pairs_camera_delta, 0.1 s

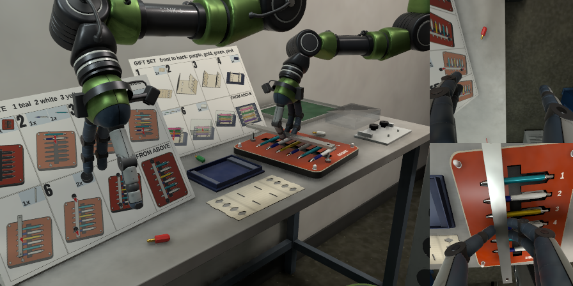R 196 -29 1159, 4 93 38, 68 -30 67, 16, tips 0 -17 145, 12 16 147, -12 17 146. L -149 53 619, 1 94 34, 58 28 -77, 126, tips 0 75 145, 12 -74 147, -12 -74 147. Base. Camera 449, -1 -94 -34

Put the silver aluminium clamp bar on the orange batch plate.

R: position x=+3 y=+10 z=+3 rotation rx=-0.4 ry=-0.1 rz=+0.3 grip=-15 thumb thumb_x=+0 thumb_y=+15 thumb_z=-6 index index_x=+0 index_y=-14 index_z=-5 middle middle_x=+0 middle_y=-13 middle_z=-5 | L: position x=+0 y=+0 z=+0 | base forward=+0 left=+0 turn_left=+0.0
